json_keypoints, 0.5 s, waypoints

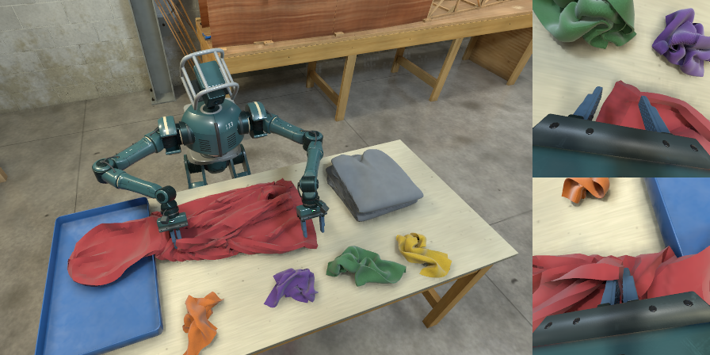R 545 -262 852, 57 1 -82, 1 -100 0, 7. L 662 270 873, 43 1 -90, 2 -100 0, 65. Base. Camera 1340 -149 1938, -68 22 -70, 30 95 0
{"right": {"points": [475.9, -262.3, 950.4, 544.4, -248.2, 851.9, 544.7, -275.2, 852.0]}, "left": {"points": [610.6, 268.5, 981.9, 662.5, 227.4, 873.2, 661.1, 312.0, 873.5]}, "base": [0.0, 0.0, 0.000]}

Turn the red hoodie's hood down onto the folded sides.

{"right": {"points": [476.6, -262.2, 949.9, 545.0, -247.9, 851.4, 545.3, -275.5, 851.5]}, "left": {"points": [623.8, 269.8, 927.6, 675.7, 228.1, 819.0, 674.4, 313.5, 819.2]}, "base": [-0.1, 0.2, 0.000]}
